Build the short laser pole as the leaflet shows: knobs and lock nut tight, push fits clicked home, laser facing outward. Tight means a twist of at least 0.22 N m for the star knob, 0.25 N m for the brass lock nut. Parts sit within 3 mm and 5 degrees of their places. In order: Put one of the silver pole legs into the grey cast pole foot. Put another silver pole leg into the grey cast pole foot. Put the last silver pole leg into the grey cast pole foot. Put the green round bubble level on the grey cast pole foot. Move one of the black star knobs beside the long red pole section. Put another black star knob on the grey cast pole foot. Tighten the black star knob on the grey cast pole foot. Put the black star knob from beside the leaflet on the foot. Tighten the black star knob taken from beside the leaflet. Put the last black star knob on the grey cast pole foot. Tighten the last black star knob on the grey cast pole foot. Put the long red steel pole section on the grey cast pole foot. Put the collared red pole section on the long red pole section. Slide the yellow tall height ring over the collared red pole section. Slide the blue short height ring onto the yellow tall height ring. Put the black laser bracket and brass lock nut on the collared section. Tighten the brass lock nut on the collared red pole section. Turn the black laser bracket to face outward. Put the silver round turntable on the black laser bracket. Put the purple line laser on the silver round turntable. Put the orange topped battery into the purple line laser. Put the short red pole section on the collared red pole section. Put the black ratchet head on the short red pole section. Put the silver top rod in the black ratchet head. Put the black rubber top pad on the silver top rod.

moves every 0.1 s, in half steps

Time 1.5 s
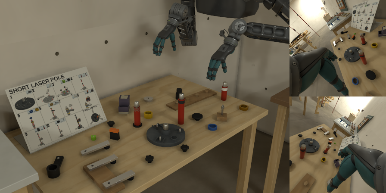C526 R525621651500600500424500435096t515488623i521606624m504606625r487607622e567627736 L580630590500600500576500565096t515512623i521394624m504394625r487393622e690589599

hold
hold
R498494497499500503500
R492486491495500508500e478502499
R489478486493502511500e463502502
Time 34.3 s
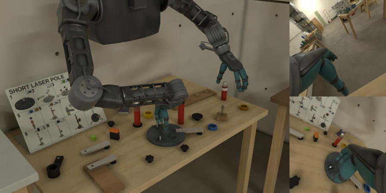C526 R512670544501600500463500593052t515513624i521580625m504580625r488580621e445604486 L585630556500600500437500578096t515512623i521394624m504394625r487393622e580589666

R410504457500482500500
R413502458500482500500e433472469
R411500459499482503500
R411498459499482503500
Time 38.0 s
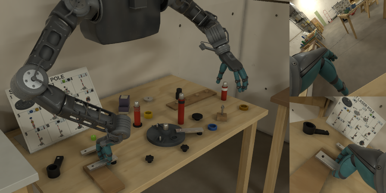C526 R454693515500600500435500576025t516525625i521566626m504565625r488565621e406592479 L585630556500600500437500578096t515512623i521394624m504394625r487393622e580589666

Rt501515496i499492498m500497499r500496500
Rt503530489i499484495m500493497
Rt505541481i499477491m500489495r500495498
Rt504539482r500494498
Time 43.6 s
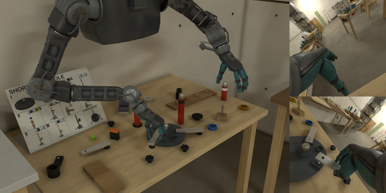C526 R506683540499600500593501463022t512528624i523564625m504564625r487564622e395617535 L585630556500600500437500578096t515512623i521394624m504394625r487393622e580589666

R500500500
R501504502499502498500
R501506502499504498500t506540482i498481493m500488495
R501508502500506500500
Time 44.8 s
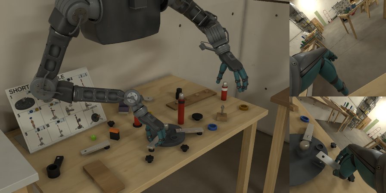C526 R506689541500600500589500455022t514528624i523565625m504564625r487563621e396618539 L585630556500600500437500578096t515512623i521394624m504394625r487393622e580589666

R500510500
R502508499
R502506499
R500504500t506539482i497478492m500488495r500497499
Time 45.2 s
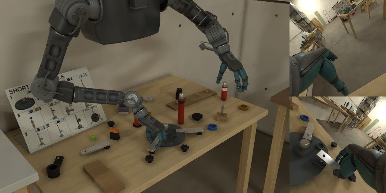C526 R507690541500600500589500455022t514528624i523565625m504565625r487562620e397619539 L585630556500600500437500578096t515512623i521394624m504394625r487393622e580589666

hold
hold
R500498500498498501500
R500498500496496500500
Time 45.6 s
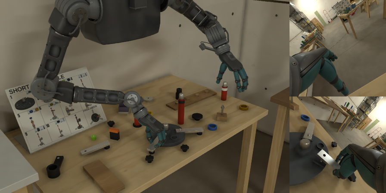C526 R506690541500600499590500456022t515529624i522566625m503565625r487561620e397618539 L585630556500600500437500578096t515512623i521394624m504394625r487393622e580589666

R500496500492496503500
R498494501489496502500
R499494503489494502500i498476491
R497494502490494504500
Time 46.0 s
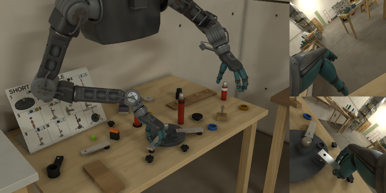C526 R506689541499600492591498460022t516529624i522566626m502565625r487560620e397618540 L585630556500600500437500578096t515512623i521394624m504394625r487393622e580589666

R498496501492496503500
R498498501494496501500
hold
R500498500
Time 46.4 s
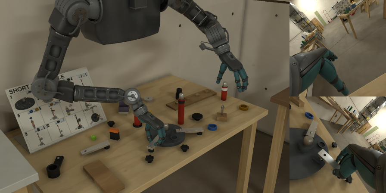C526 R506688541498599489592498462022t516529624i521566626m502565625r487560620e397618540 L585630556500600500437500578096t515512623i521394624m504394625r487393622e580589666

hold
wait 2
R500500500500498500500
R500502500500496500500
R500500500500494500500t504538482i499475490m502487494r500499500
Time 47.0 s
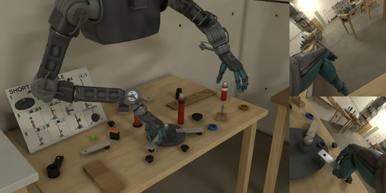C526 R506688541498599489593498463022t516529624i521566626m502565625r487560620e397618539 L585630556500600500437500578096t515512623i521394624m504394625r487393622e580589666

R498500501500492500500
R498500501500492500500
R498500501498492501500
R498500501500494500500
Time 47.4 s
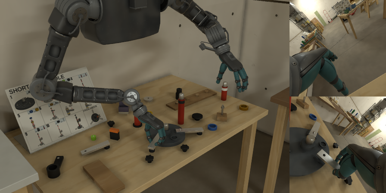C526 R506688541499599488595498468022t516529624i523566626m504565625r487561620e396618537 L585630556500600500437500578096t515512623i521394624m504394625r487393622e580589666

R498500501500494500500
hold
hold
hold
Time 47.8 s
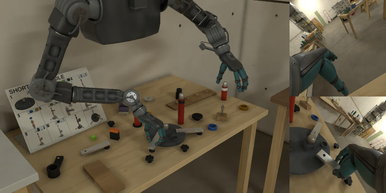C526 R506688541499599488596498471022t516529624i523566626m504565625r487561620e396618536 L585630556500600500437500578096t515512623i521394624m504394625r487393622e580589666

R500498500500502500500
R500494500497506499500
R502494499493508497500
R500496500493506497500
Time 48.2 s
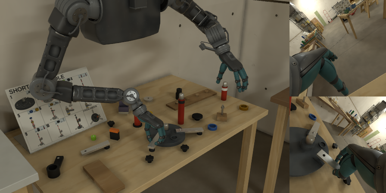C526 R506688541500599485594495467022t516529624i523566626m504565625r487561620e396618538 L585630556500600500437500578096t515512623i521394624m504394625r487393622e580589666

R498498501494504499500
hold
R500502500500502500500
R500504500
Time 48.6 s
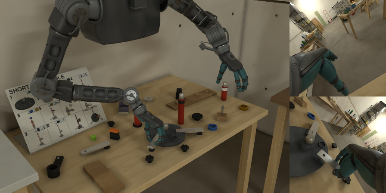C526 R506688541500599484594495465022t516529624i523566626m504565625r487561620e396618540 L585630556500600500437500578096t515512623i521394624m504394625r487393622e580589666

R500506500
R500506500
R500506500
R500508500
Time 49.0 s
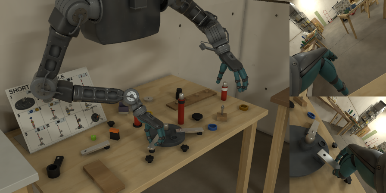C526 R506689541500599484594494465022t516529624i523566626m504565625r487561620e396618540 L585630556500600500437500578096t515512623i521394624m504394625r487393622e580589666

hold
hold
R499502503m501486494r501498500
hold
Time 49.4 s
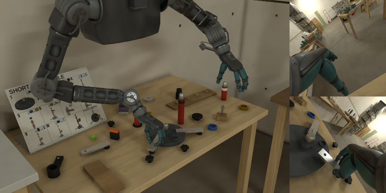C526 R506690541500599484594494465021t516529624i524566626m504565625r488558620e396618540 L585630556500600500437500578096t515512623i521394624m504394625r487393622e580589666

hold
hold
Rt506538482i496475489r500498500
hold
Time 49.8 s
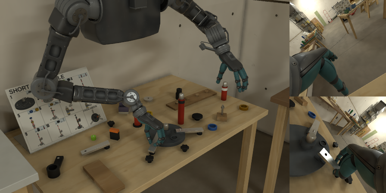C526 R506690541500599484594495465020t515529624i523566626m504563625r488557620e396618540 L585630556500600500437500578096t515512623i521394624m504394625r487393622e580589666

hold
R500496500
R500492500
R500488500498500501500
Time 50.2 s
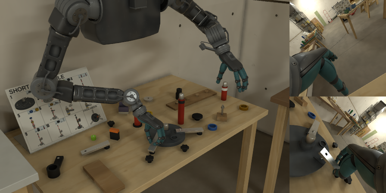C526 R506689541500599484594495465020t515529624i523566626m504563625r488556620e396618540 L585630556500600500437500578096t515512623i521394624m504394625r487393622e580589666

R500486500497502502500
R500488500494504501500
R501490502491504501500
R501492502489504502500
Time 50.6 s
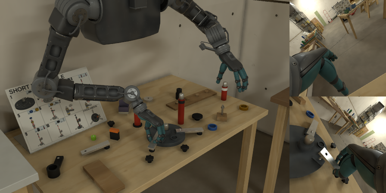C526 R506686541498598478593494463020t515529624i523566626m504563625r488556620e396618542 L585630556500600500437500578096t515512623i521394624m504394625r487393622e580589666

R500494500489504502500
R500496500489504502500
R500494500489506502500
R501494502491504501500
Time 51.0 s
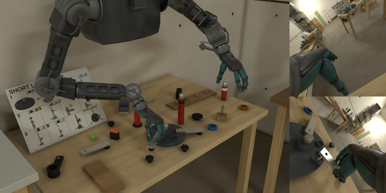C526 R506685541496596471592492461020t515529624i523566626m504563625r488556620e398619546 L585630556500600500437500578096t515512623i521394624m504394625r487393622e580589666

R501498502494502501500
hold
hold
hold
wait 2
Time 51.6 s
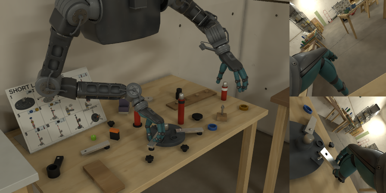C526 R506685541495595469591492460020t515529624i523566626m504563625r488556620e398619547 L585630556500600500437500578096t515512623i521394624m504394625r487393622e580589666

R500500500497500499500
R498502501496500500500
R497502502494500499500t507537483i497474489m500489495r500499500
R499502503492500498500
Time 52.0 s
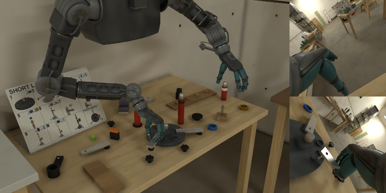C526 R505685541496594466591490461020t517529624i518566625m503562624r488555620e398619548 L585630556500600500437500578096t515512623i521394624m504394625r487393622e580589666

R499504503492498498500
R499504503493498500500t502537483r500502501
R500504500493500500500t498537483m501492497
hold
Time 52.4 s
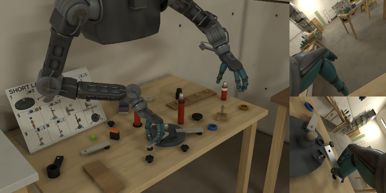C526 R505686541497592461592487462019t522530624i515566625m503561624r488557621e399619549 L585630556500600500437500578096t515512623i521394624m504394625r487393622e580589666

R501502502t496537483
hold
R500500500t495536483i505473489
hold
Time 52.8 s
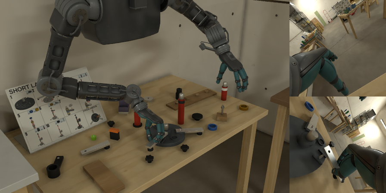C526 R505687541497592461592487462019t518530624i516567625m503562624r488557621e399619549 L585630556500600500437500578096t515512623i521394624m504394625r487393622e580589666

hold
R500492500t497530488i504477492m502492497
R500488500t499525490i504480493m501493497r500501500
R500492500t500522492i503482494
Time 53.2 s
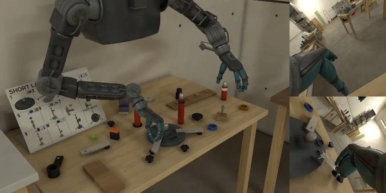C526 R505685541497592461592487462000t512547618i521553621m504558623r488557621e399619549 L585630556500600500437500578096t515512623i521394624m504394625r487393622e580589666

Rt505513496i500493499m500494499r500499500
Rt505504500i499498501m500498501r500499500
Ri499497500
Rt504506498i500494498m500496499r500499500
